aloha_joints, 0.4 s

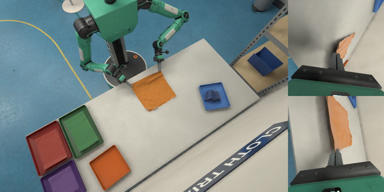R joints -4 19 -17 133 -163 67 109, 501 -138 837, 73 38 -57, 61 1 79, 2. L joints 34 56 -67 134 6 -56 165, 499 150 835, 74 -36 -57, 61 1 79, 2. Torso joints 596. Base. Camera 1022 -309 2015, -31 17 -94, 52 85 -1
[0.588, 0.970, -1.176, 2.334, 0.098, -0.974, 2.888, 0.01, -0.065, 0.325, -0.300, 2.329, -2.842, 1.173, 1.895, 0.02, 0.596, 0.000, 0.000, 0.000]

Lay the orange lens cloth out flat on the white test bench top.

[0.353, 0.951, -1.051, 2.374, -0.058, -0.962, 2.842, 0.00, -0.272, 0.038, -0.138, 2.369, -2.856, 1.130, 1.525, 0.00, 0.595, 0.000, 0.000, 0.000]
